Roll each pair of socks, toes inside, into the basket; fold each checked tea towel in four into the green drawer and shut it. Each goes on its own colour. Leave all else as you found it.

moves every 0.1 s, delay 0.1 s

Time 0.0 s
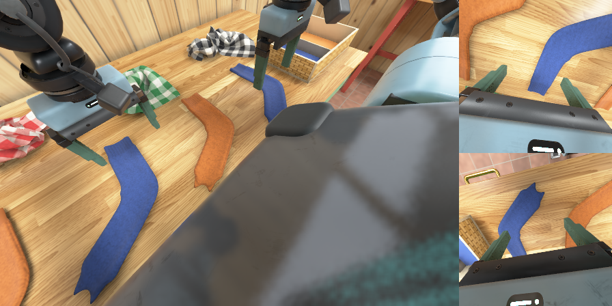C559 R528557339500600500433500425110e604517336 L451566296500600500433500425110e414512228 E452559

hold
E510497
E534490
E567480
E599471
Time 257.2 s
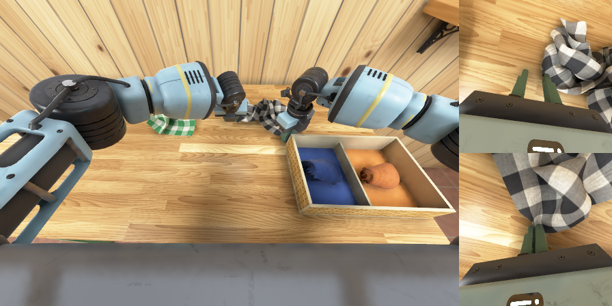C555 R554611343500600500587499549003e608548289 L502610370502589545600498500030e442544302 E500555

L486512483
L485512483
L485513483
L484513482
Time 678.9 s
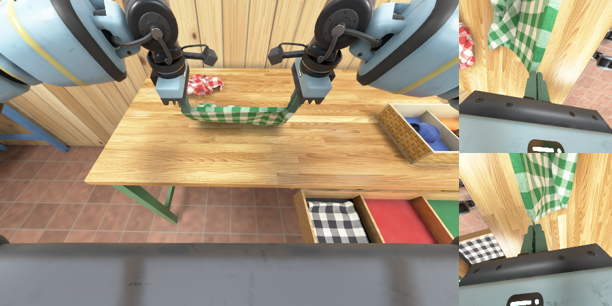C555 R546570339500597523500477597003e610535288 L471571339500598522501522402001e403528293 E500555

R495463507510500500500 L493463506510500500500
R494462508511500500500e496480499 L493462508510500501500
R494463509511500500500e494480500 L494462509510500501500
R494462509510500500500e493481500 L495461509511500500500
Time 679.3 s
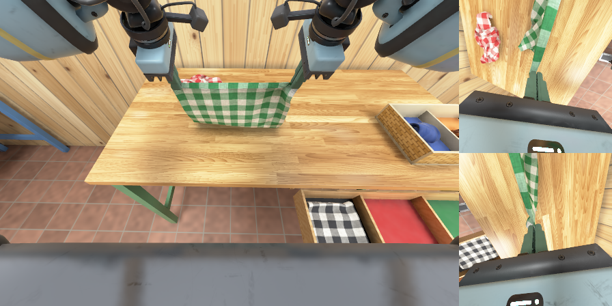C555 R543553343500593538500462593003e608527288 L468554343500593537500537407001e401520290 E500555

R494461509510500500500 L495462508511500500500
R495461508511500499500 L494461507511499500500
R497461508511500499500 L494459507511499500500
R498462507511500500500 L496460508511500501500
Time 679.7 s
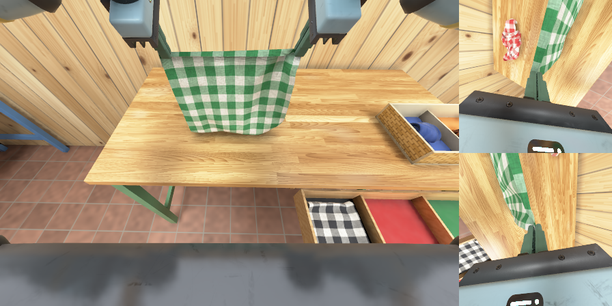C555 R540536346500586552500448586003e605519288 L466536346500586551501551414000e400513287 E500555

R498462506512500500500 L497461509512500501500
R497461507513501500500 L496461508512500500500e499484492
R496461508512501500500 L495461507512500500500
R495460507512500500500 L495460506512500500500
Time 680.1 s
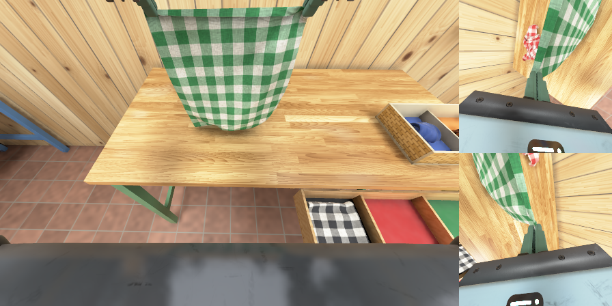C555 R539519349500575566500434575003e603512287 L465519349500576565500565424000e399507284 E500555

R496461507512500500500 L496461506512499500500
R497461507512500500500 L496460507512499500500
R498461507512500500500 L497459508512500501500
R497460507512500500500 L497459508512500501500
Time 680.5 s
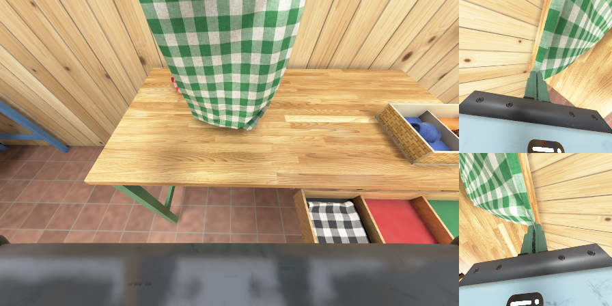C555 R537502352500563578500422563003e600506286 L463502352500563578501578437000e400502281 E500555

R496462507511500500500 L498462507511500500500
R498476504507500500500 L498476504507500500500
R500492501503500500500 L499492501503500500500
hold
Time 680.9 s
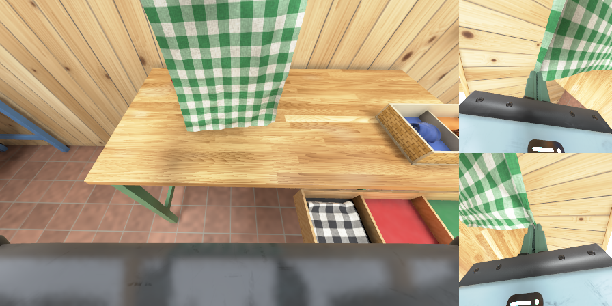C555 R536487355500551586500414551003e597501285 L462487355500551586500586449000e402498280 E500555

hold
R500500500
hold
R500500500
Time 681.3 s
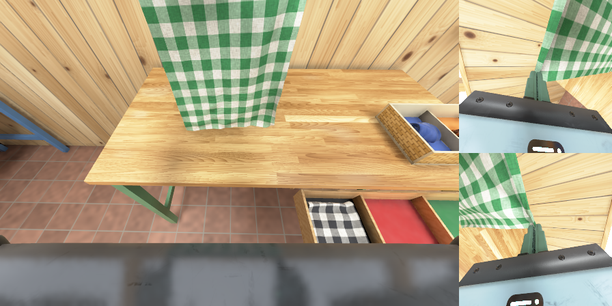C555 R536487355500550587500413550003e597501285 L462487355500550586500586450000e401498280 E500555

hold
hold
hold
hold
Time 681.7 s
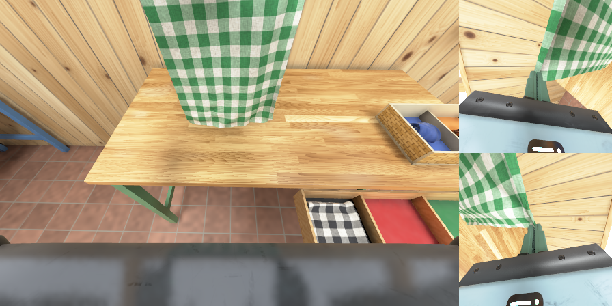C555 R536487355500550587500413550003e597501285 L462487355500550586500586450000e401498280 E500555

hold
hold
hold
B495500500
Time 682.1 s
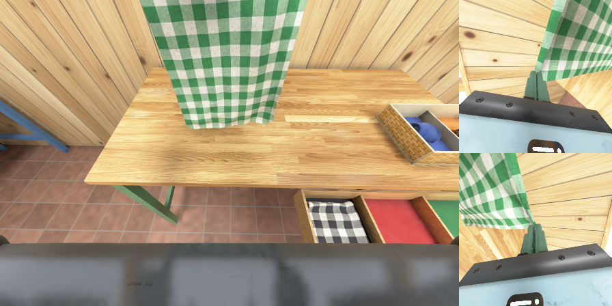C555 R536487355500550586500414550003e597501285 L462487355500551586500586449000e401498280 E500555

B485500500
B472500500
B460500500
B450500500
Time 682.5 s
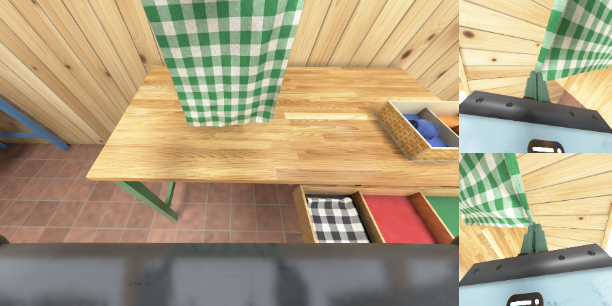C555 R536488355500551586500414551003e597500283 L462487355500551586500586449000e401498279 E500555

L500498497 B443500500
B439501500
B437501501
B437500501
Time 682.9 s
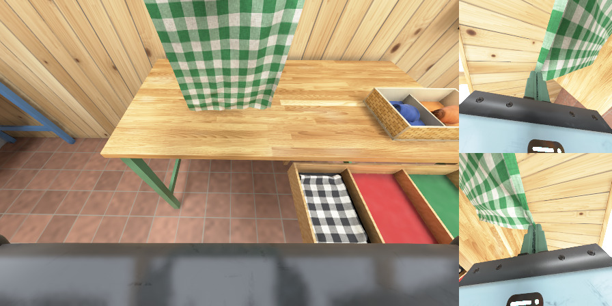C555 R536487355500550586500414550003e597501284 L462487355500551586500586449000e401498280 E500555

B439500500
B445500500
B454500500
B464500500
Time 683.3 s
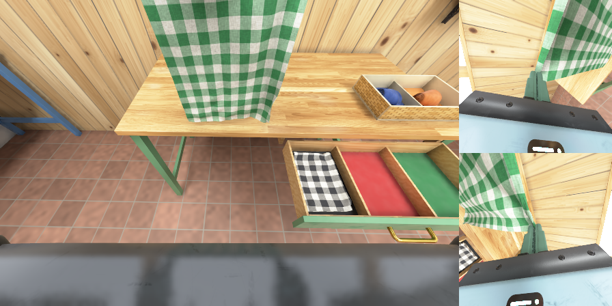C554 R536487355500550587500413550003e597501285 L462486355500550586500586450000e401498280 E500555

B475501500
B488500500
hold
hold
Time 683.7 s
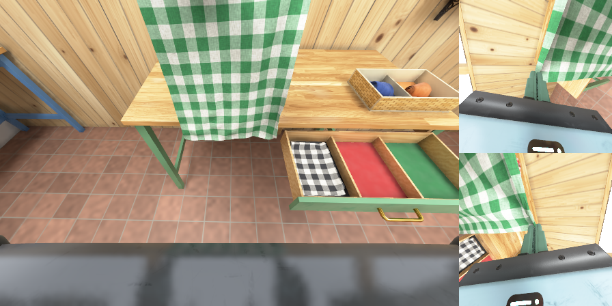C554 R536487355500550587500413550003e597501285 L462486355500550586500586450000e401498281 E500555

hold
hold
hold
hold
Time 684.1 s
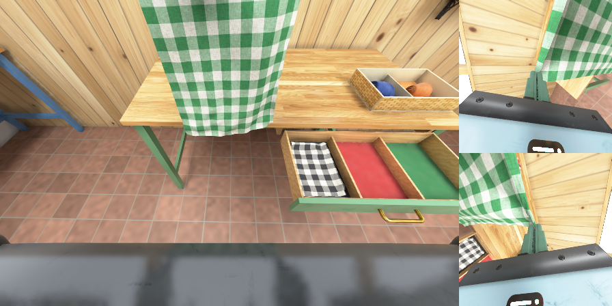C555 R536487355500550586500414550003e597501284 L462487355500551586500586449000e401498280 E500555

hold
hold
hold
hold
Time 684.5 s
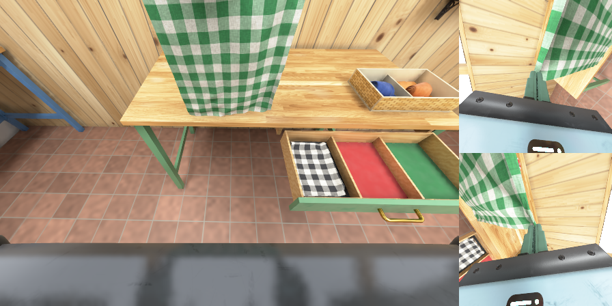C555 R536487355500550586500414550003e597501284 L462487355500551586500586449000e401498280 E500555

L500500500
hold
R500503500499500500500 L500503500499500500500
R499515500495500500500 L500516500495500500500
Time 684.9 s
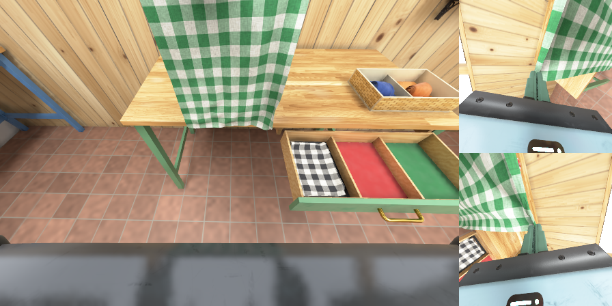C555 R536487355500550586500414550003e597501285 L462486355500551586500586449000e401498280 E500555

R499529499491500500500 L500529501491500500500
R500536499489500500500 L499535501488500500500
R501536499488500500500 L500534500488500500500
R501535498488501500500 L500534499488501500500
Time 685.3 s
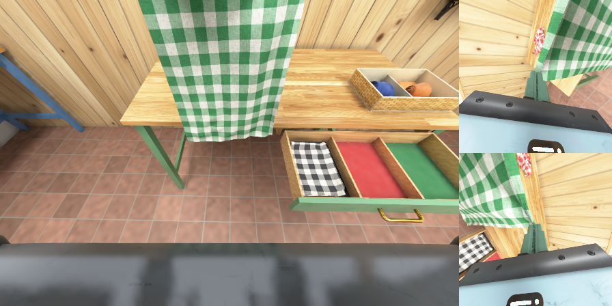C555 R536498355500560580500420560003e597504286 L462497355500560580500580440000e401501281 E500555

R501536498488501500500 L500535499488501501500
R500536498488500500500 L499535500488500501500
R501535499488500500500 L501535500488500500500
R501535501488500500500 L501534501489500500500
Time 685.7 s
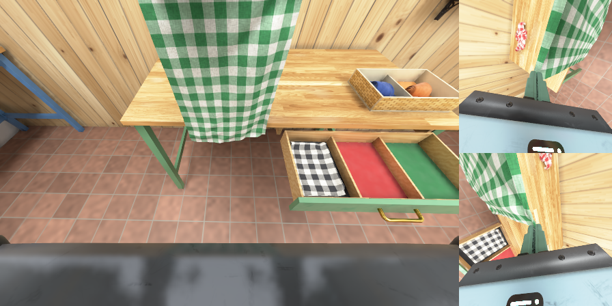C555 R536513354500573568501432573003e598510289 L462512355500574568499568426000e401506284 E500555

R500535501488500500500 L501535502489500500500
R499534501489500500500 L501535502489500500500
R499533500489500500500 L501535502489500500500
R500534501489500500500 L501535502489500500500
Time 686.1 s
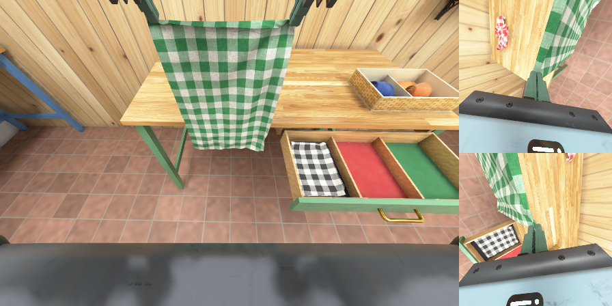C555 R536528354500584555501445584003e597516291 L462527355500584554499554416000e402512288 E500555

R499534503489500500500 L501534502489500500500e505510506
R498534503489500500500 L500533501489500500500
R498531501490500500500 L499530500490500500500
R499520500494500500500 L499519500493500500500
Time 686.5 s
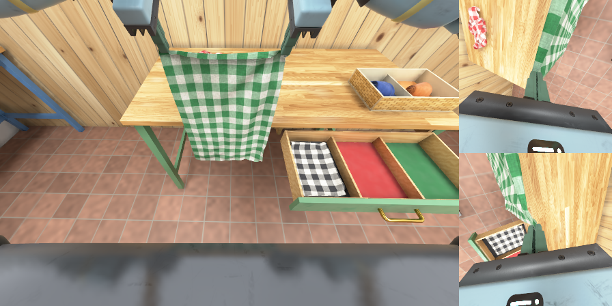C555 R536543355500592540501460592003e595522294 L463542356501592540500540408000e404517290 E500555

hold
hold
hold
hold
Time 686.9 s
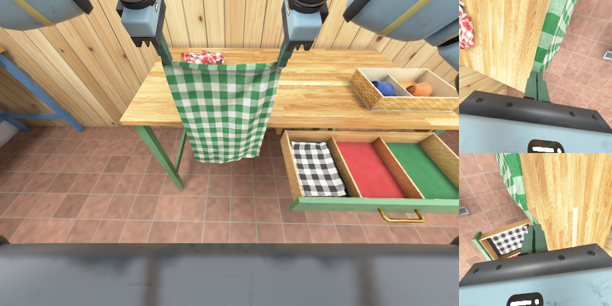C555 R535548355500594535501465594003e594524295 L462547356501594534500534406000e405519291 E500555

hold
hold
hold
hold
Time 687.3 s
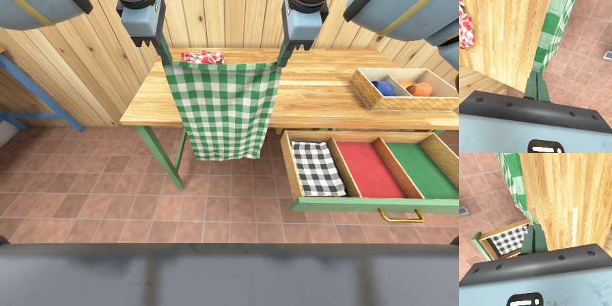C555 R535548355500594535501465594003e594524295 L462547356501594534500534406000e405519291 E500555

hold
hold
hold
hold
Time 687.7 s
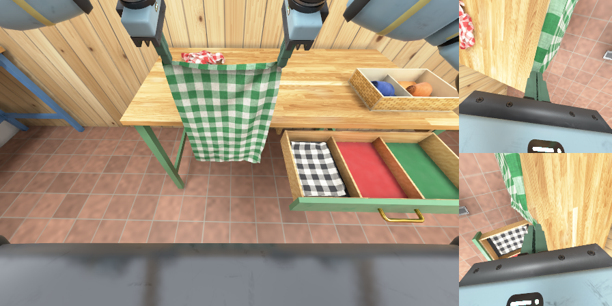C555 R535548355500594535501465594003e594524295 L462547356501594534500534406000e405519291 E500555

hold
hold
hold
hold
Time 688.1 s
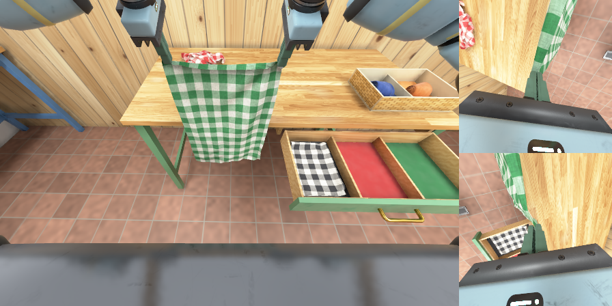C555 R535548355500594535501465594003e594524295 L462547356501594534500534406000e405519291 E500555

hold
hold
hold
hold
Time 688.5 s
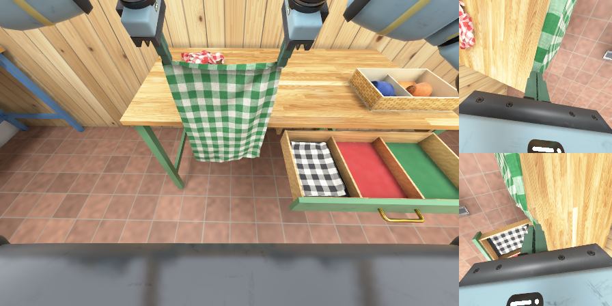C555 R535548355500594535501465594003e594524295 L462547356501594534500534406000e405519291 E500555

hold
hold
hold
hold
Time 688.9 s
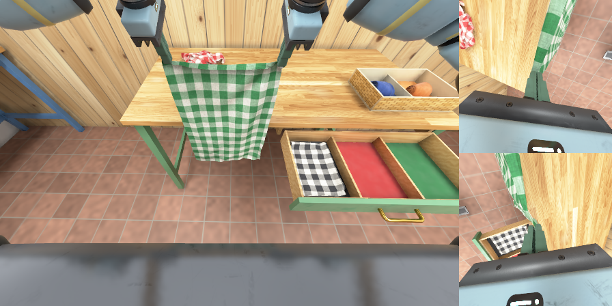C555 R535548355500594535501465594003e594524295 L462547356501594534500534406000e405519291 E500555

hold
hold
hold
hold
B504500500
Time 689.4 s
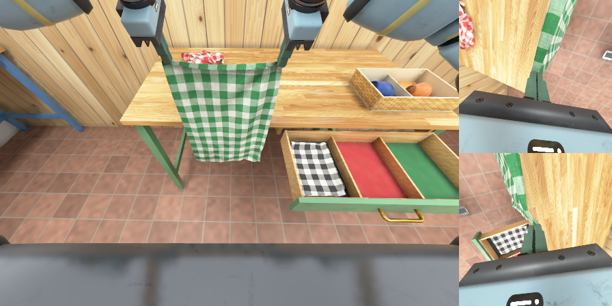C555 R535548355500594535501465594003e594524295 L462547356501594534500534406000e405519291 E500555

B512500500
B523500500
B535500500
R501502503499500500500 B545500500
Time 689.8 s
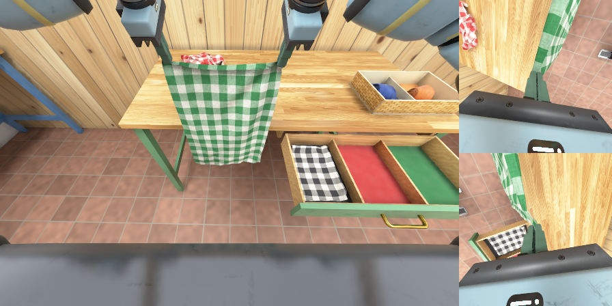C554 R535548355500594535501465594003e594524294 L462546356501594534500534406000e405519290 E500555

B552500499
B558500499
B562499499
B565499500
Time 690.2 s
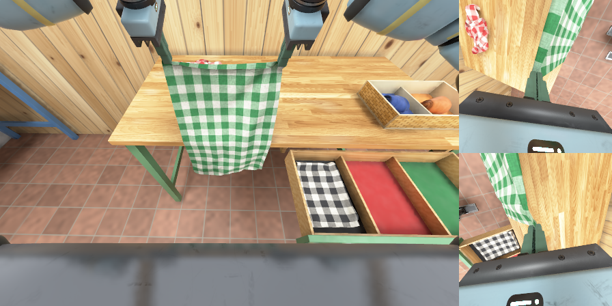C555 R536548355500594535501465594003e594524292 L462547356501594534500534406000e405519288 E500555

R500501501 B566500500
B565500500
B561500499
B556500499
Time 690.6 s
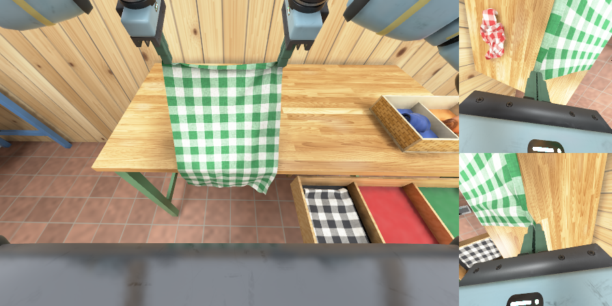C555 R535548355500594534501466594003e594524291 L462547356501594534500534406000e405519288 E500555

B549500500
B541500500
B532500500
B521500500
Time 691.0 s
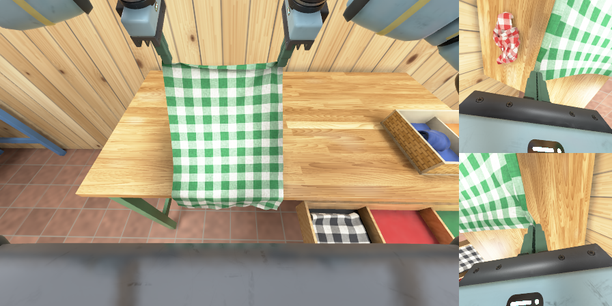C555 R535548355500594534501466594003e594524292 L462547356501594534500534406000e405518289 E500555

B510500500
hold
hold
hold
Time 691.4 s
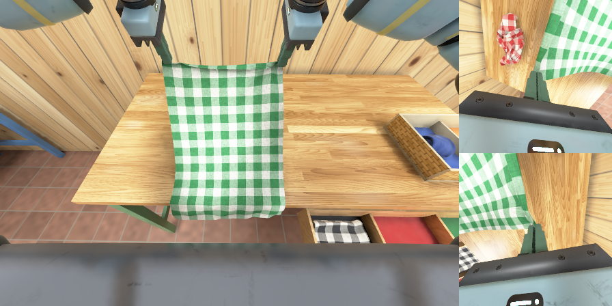C555 R535548355500594534501466594003e594524295 L462547356501594534500534406000e405519292 E500555

hold
hold
hold
hold
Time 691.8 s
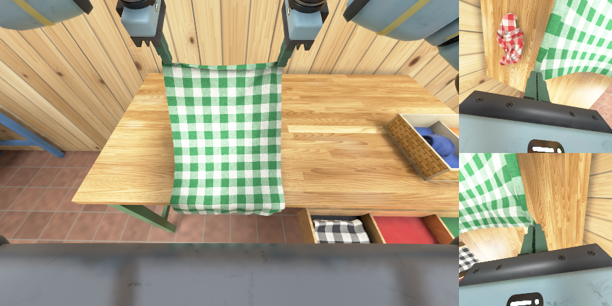C555 R535548355500594534501466594003e594524295 L462547356501594534500534406000e405519291 E500555

hold
hold
hold
R500500505 L499501505
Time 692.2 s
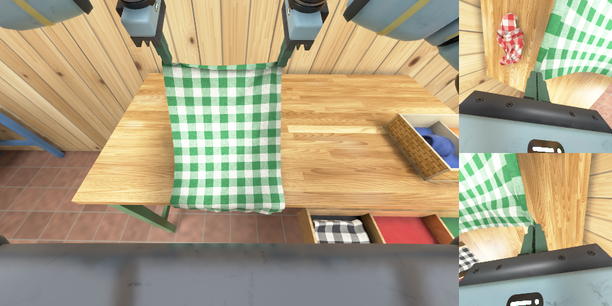C555 R535548355500594534501466594003e594524295 L462547356501594534500534406000e405519291 E500555

R500501510501500500500 L499501510501500500500
R500503512 L498502512
R501504512501500500500 L498502512502500500500
R501503512502500500500 L498502511
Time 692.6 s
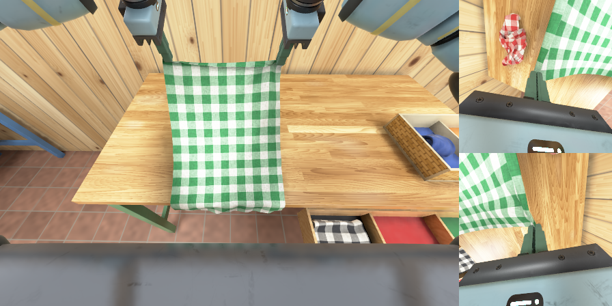C555 R535549359500594535501465594003e593524295 L462547360501594535500535406000e406519292 E500555

R501502512502500500500 L499502511
R502501511 L499502512501500501500
R503502510501500500500 L498502511502500501500
R502501507 L498501506
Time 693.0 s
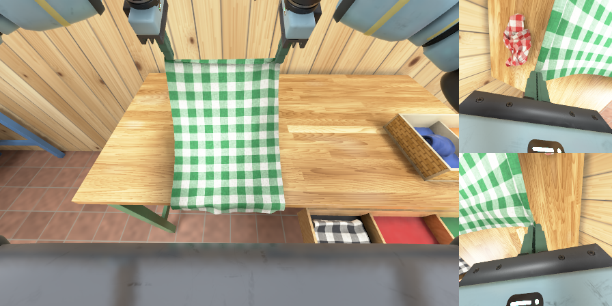C555 R536550364500593537500463593003e591525296 L461548365500593537499537407000e408520293 E500555

L499500502
hold
hold
hold
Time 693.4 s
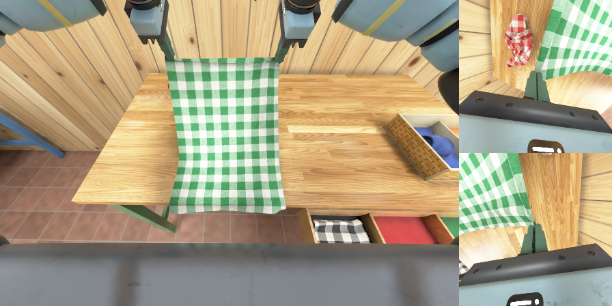C555 R536550365500593538500462593003e590525296 L461548366500593538499538407000e409520293 E500555

R501500500
hold
hold
hold
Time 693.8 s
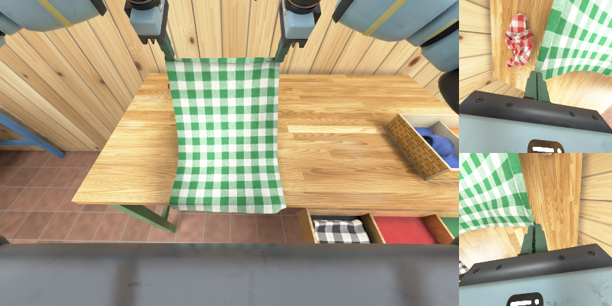C555 R536550365500593538500462593003e590525296 L461548366500593538499538407000e409520293 E500555

hold
hold
hold
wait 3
R501500508503500500500 L498500508502500500500
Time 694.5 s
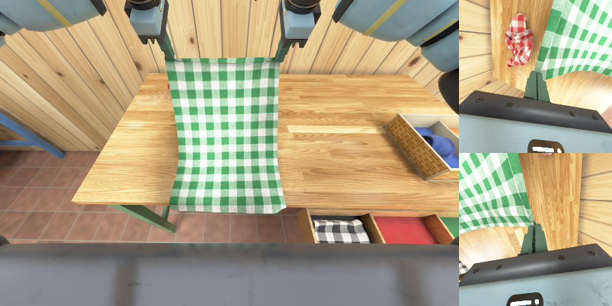C555 R536550365500593538500462593003e590525296 L461548366500593538499538407000e409520293 E500555

R501499515505500500500 L498500515505500500500
R501500518505500499500 L499501517506499500500
R501500518506500499500 L498501517506499500500
R501500518506500500500 L498500517506500501500
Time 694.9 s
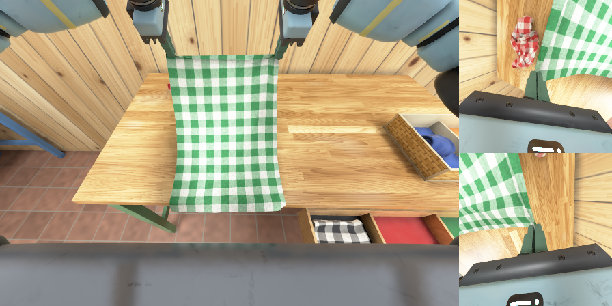C555 R536550370500590543500457590003e589525297 L461548371501590543500543410000e410520294 E500555

R502500518506500500500 L499499517506500501500
R502500517506500500500 L499500517506499500500
R502500516506501499500 L499500516506499500500
R501500510504501499500 L499500510
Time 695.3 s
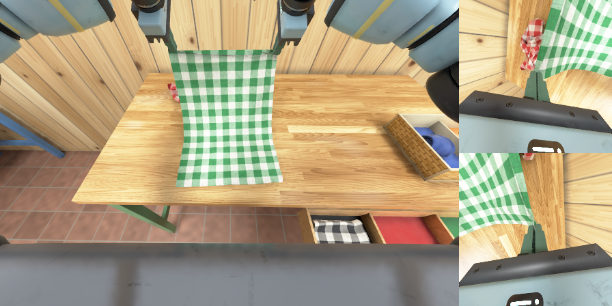C555 R536550378500586551500449586003e587526297 L461548378501586550500550414000e411521295 E500555

L498500504501500501500
hold
R502500500500500500500 L499500500
hold
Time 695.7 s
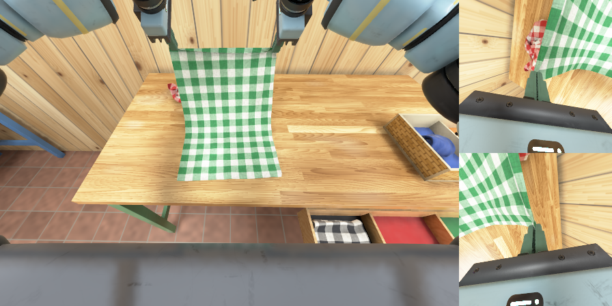C555 R536550380500584553500447584003e587526297 L461548381501585553500553415000e412522295 E500555

hold
L499500500
hold
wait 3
R500508496496500500500 L499509495497499501500
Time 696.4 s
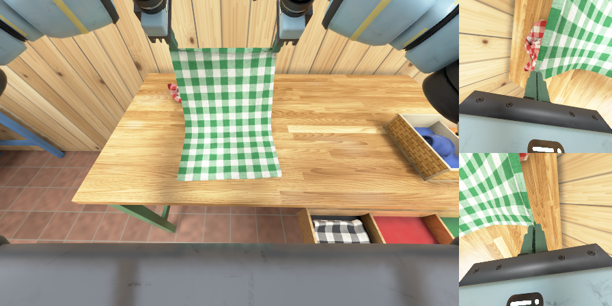C555 R537550380500585553500447585003e587526297 L461548381501585553500553415000e412522295 E500555

R500517492493499500500 L499519490494498501500
R500520490491499500500 L499522488492498500500
R500519489491499500500 L499520486492498500500
R501517487493499499500 L500517483493498501500
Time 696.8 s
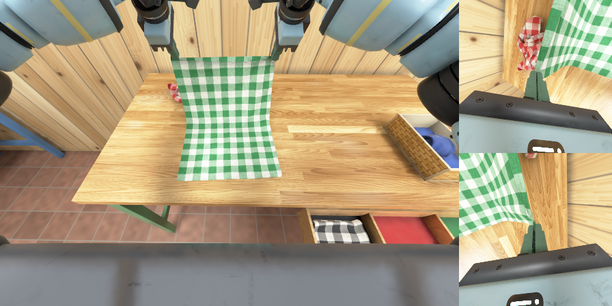C555 R536555378499589546499454589003e587528298 L461554377500589546501546411000e412524295 E500555

R502514483495499499500 L500515480495499501500
R502510480496500500500 L501512478496499500500
R501508478497500500500 L501511477496499500500
R501508478497499500500 L500509477496499500500
